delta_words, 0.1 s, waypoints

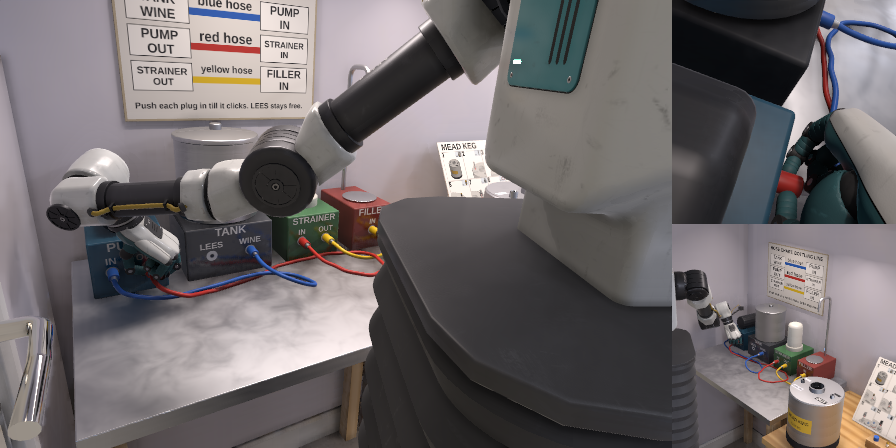R -325 396 713, -32 94 12, 90 26 36, 3, tips 14 35 105, 19 60 108, 7 45 63, -10 43 56, -22 42 51. Base. Camera 433, 2 35 93, 100 -6 0

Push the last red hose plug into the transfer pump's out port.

R left 1 away 2 tipaway 0 close 3t506517490i504480487m500499501r500500500l501499501 B500500500
